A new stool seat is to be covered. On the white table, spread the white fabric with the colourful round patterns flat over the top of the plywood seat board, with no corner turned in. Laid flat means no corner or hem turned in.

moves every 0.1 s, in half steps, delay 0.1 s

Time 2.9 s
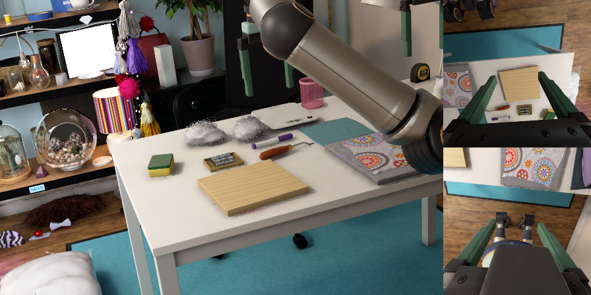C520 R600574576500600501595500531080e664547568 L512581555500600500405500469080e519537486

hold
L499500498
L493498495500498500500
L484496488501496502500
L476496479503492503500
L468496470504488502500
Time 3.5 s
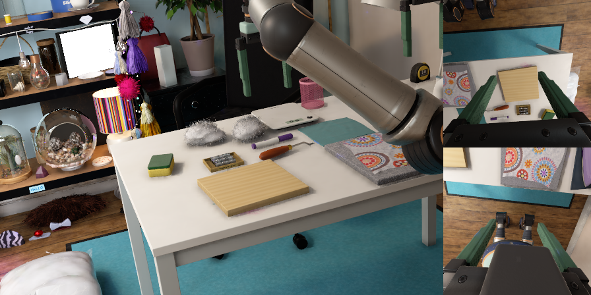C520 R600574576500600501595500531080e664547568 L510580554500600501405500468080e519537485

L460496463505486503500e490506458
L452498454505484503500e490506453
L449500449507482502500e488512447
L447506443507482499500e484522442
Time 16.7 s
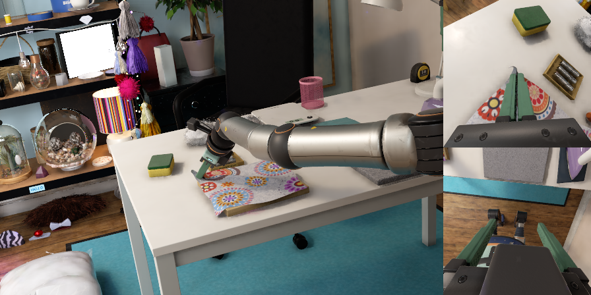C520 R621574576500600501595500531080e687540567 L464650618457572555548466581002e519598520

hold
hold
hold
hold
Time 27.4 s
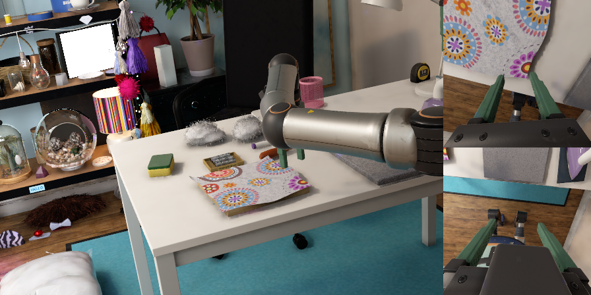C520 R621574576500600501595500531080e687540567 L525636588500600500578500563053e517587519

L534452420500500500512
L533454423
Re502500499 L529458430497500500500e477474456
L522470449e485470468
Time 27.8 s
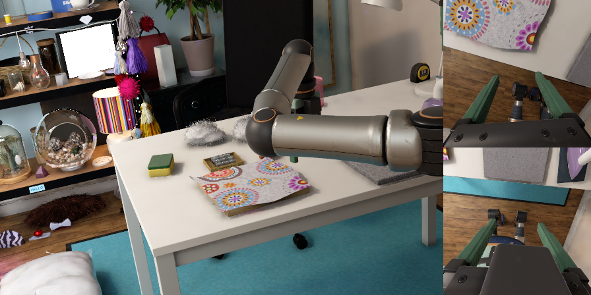C520 R621574576500600501595500531080e687540567 L532626571500600501578500563069e508586507

L515480468e493482483
L508492485e496490490
L503498495e498498494
hold
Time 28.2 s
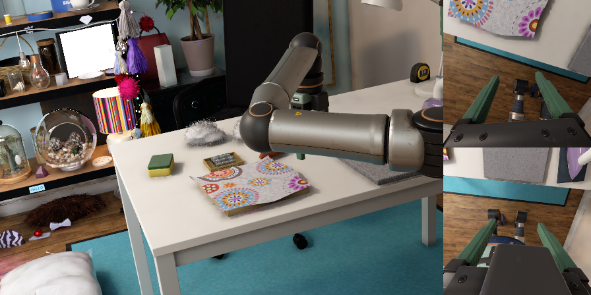C520 R621574576500600501595500531080e687540567 L535622565500600500578500563069e506581502

L500500500
hold
hold
hold
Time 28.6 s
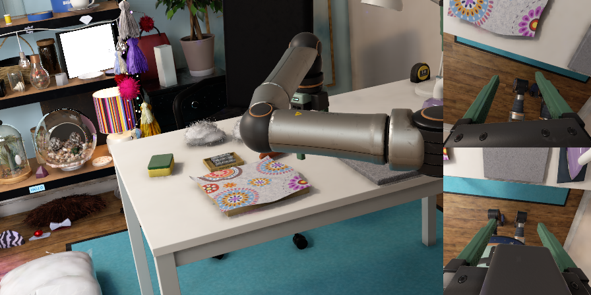C520 R621574576500600501595500531080e687539567 L535622565500600500578500563069e506581502

hold
hold
hold
hold
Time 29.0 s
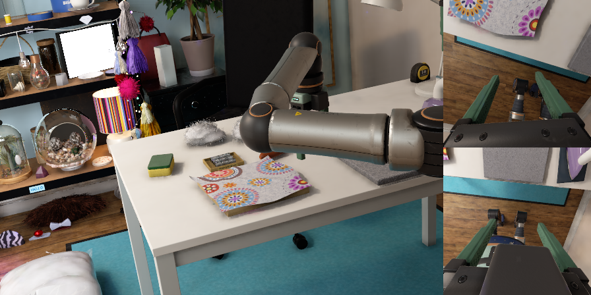C520 R621574576500600501595500531080e687539567 L535622565500600500578500563069e506581502

hold
hold
hold
hold
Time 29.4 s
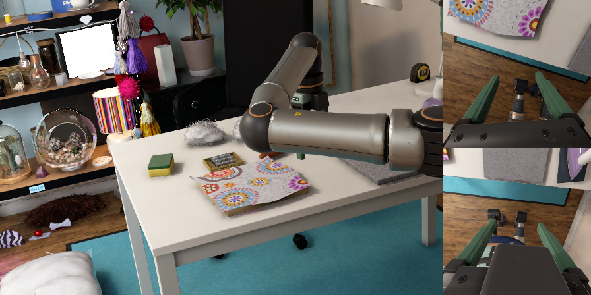C520 R621574576500600501595500531080e687539567 L535622565500600500578500563069e506581502

done
